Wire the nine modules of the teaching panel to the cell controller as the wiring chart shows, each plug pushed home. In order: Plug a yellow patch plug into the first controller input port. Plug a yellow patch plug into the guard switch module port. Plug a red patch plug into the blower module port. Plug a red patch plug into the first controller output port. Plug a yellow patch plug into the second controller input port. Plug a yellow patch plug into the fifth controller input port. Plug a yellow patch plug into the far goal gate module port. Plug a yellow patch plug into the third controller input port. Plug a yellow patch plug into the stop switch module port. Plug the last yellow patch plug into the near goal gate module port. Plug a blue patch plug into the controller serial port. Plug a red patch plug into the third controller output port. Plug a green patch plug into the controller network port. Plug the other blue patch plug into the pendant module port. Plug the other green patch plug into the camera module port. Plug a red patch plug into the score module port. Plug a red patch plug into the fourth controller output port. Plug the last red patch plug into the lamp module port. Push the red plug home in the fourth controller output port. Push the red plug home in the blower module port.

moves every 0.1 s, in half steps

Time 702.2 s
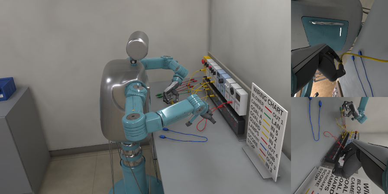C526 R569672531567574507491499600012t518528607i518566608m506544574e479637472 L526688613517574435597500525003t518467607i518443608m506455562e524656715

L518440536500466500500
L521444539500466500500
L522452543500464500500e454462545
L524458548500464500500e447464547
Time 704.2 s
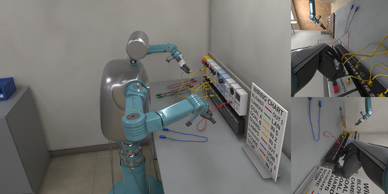C526 R569672531567574507491500600012t518528607i518566608m506544574e479637472 L565670688567574499501500600003t518467607i520443608m506455562e472640743

L549538579501484499500t501492496i501508495
L553544572500488500500t501490495i501510494
L562544556t501492495i501508495
L569542541501496499500t501490494i501510494e554514493
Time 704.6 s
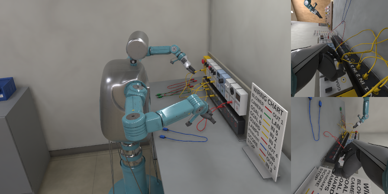C526 R569672531567574507491500600012t518528607i518566608m506544574e479637472 L576678704566575505493500600003t518467607i519443608m506455562e477643743

L563532521t501488493i501511493e556508490
L548520510t502487493i502513492
L527510504t501485491i503514491
Lt501486492i503513492
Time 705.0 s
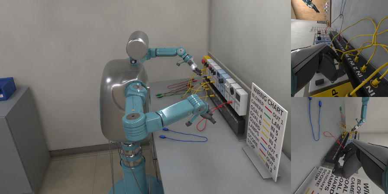C526 R569672531567574506491500600012t518528607i518566608m506544574e479637472 L587684707567574506492500600003t518467607i518443608m506455562e486645741

Lt500490495i502509495
L501500499t500492496i501507496
L501500499
hold
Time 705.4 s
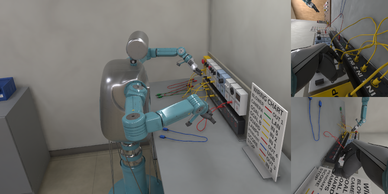C526 R569672531567574507491500600012t518528607i518566608m506544574e479637472 L587684707567574506491500600003t518467607i518443608m506455562e486645741

hold
L508500500499506504500
L518500498499512507500
L523500499500510506500
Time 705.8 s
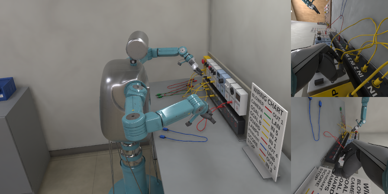C526 R569672531567574507491500600012t518528607i518566608m506544574e479637472 L589684707565576503496500600003t518467607i518443608m506455562e489645740

L518500501
L513500501
L511500503
L510500501
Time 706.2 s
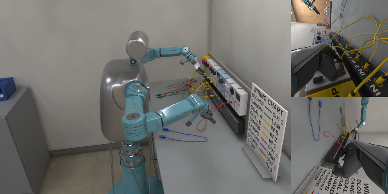C526 R569672531567574507491500600012t518528607i518566608m506544574e479637472 L592684707565576502498500600003t518467607i518443608m506455562e493646738

L510500501
L508500500
L508500500
L507500501t500491495i502509495
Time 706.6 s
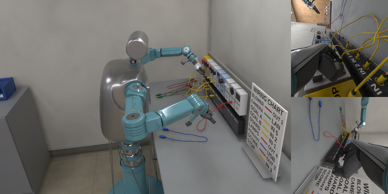C526 R569672531567574507491500600012t518528607i518566608m506544574e479637472 L593684707564576502497500600003t518467607i518443608m506455562e495646738

Lt500489494i502511494
Lt500487493i502512493
Lt500486492i503513492
Lt500484491i502514490
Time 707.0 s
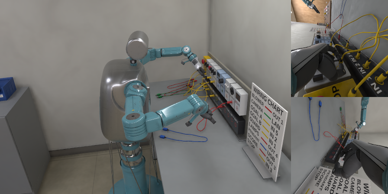C526 R569672531567574507491500600012t518528607i518566608m506544574e479637472 L594684707565576502497500600002t518467607i523444608m506455562e495646738

Li499514491
Lt502484491i502515490
hold
hold
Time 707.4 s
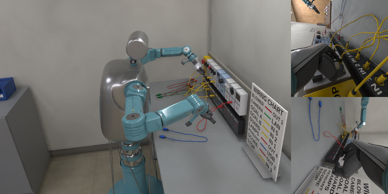C526 R569672531567574507491500600012t518528607i518566608m506544574e479637472 L594684707564576502498500600003t518467607i519443608m506455562e495646737

hold
L507500501
L511500500
L511500500
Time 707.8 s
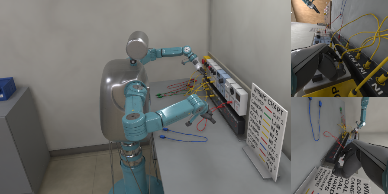C526 R569672531567574507491500600012t518528607i518566608m506544574e479637472 L595684707564576502498500600003t519467607i519444607m506455562e496646737

L513498501
L516500501
L518500504t498483490i503514492
L520500502
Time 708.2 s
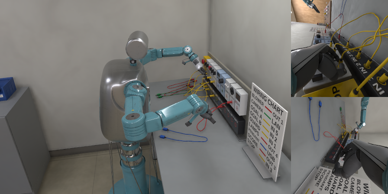C526 R569672531567574507491500600012t518528607i518566608m506544574e479637472 L596684707564577502498500600002t521467607i519444607m506455562e497646736

L520500502
L521500504
L523498502
hold
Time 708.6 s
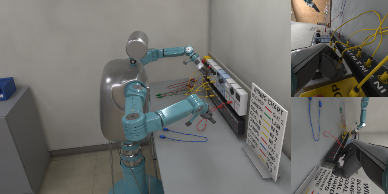C526 R569672531567574507491500600012t518528607i518566608m506544574e479637472 L598684707564577502498500600002t521466606i519444607m506455562e499647736

Lt499483491
hold
hold
L508498500t499491496i502508496
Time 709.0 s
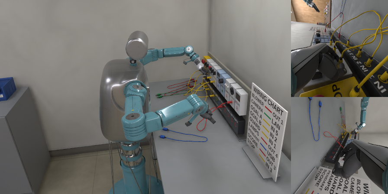C526 R569672531567574507491500600012t518528607i518566608m506544574e479637472 L598684707564577502498500600002t522466606i519444607m506455562e499647735

L504500501t499500500i500501500
L501500501499500501500t500501500i500499500
R501498501500498500500t499498500i499501500 L497500500t499502500i499498500
R502482510500492500500 L486492498500500497500t499503501i499498500
